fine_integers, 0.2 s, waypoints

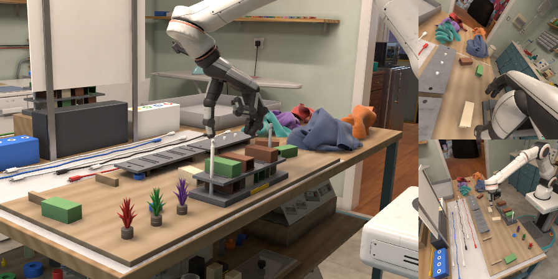R 617 -33 975, -1 1 -100, -48 -88 0, 90, tips 21 10 176, 34 122 178, 9 123 177, -14 57 94, -30 55 85. Base. Camera -74 975 1233, 59 -78 -23, -79 -61 3
61686,-3303,97498,-30420,7710,142,9045,2088,1035,17638,3396,12155,17795,880,12265,17739,-1404,5734,9383,-3004,5526,8468,0,0,0

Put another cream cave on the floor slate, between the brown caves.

63274,-3365,94700,-30980,5130,-70,9097,2093,1044,17640,3395,12173,17795,881,12267,17735,-1410,5746,9403,-2963,5519,8454,-6,2,1
